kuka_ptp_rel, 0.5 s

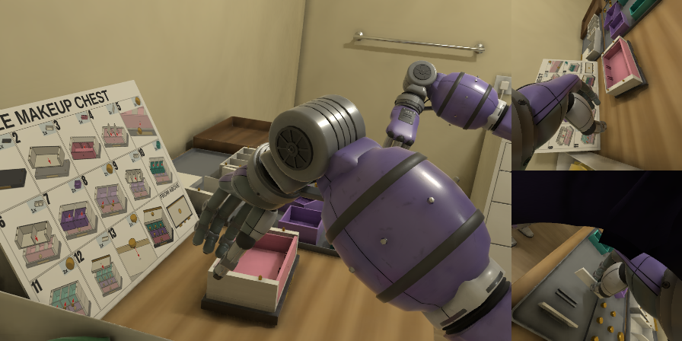R joints 67 62 -11 76 99 -98 -96, 494 -425 90, 25 1 -97, -3 100 0, 0, tips 15 40 124, 21 53 126, 6 52 124, -10 43 55. L joints 86 29 -23 82 56 -80 -52, 673 206 128, 39 18 -90, -42 91 0, 36, tips 15 -21 124, 21 -73 125, 4 -72 125, -13 -72 121. Torso joints 332. Base. Camera 500 728 426, 24 -92 -32, -95 -28 9

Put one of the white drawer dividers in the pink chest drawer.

R: PTP_REL {A1 4.21, A2 -4.65, A3 -4.20, A4 7.36, A5 -0.40, A6 2.89, A7 10.39}
R: SET_thumb({thumb_x -0.2, thumb_y 2.0, thumb_z -2.0})
R: SET_index({index_x 0.2, index_y -0.7, index_z -0.9})
L: PTP_REL {A1 0.17, A2 0.01, A3 0.02, A4 0.05, A5 0.02, A6 -0.14, A7 0.07}
L: GRIP(36.3)
SET_torso({t1 -1.2})
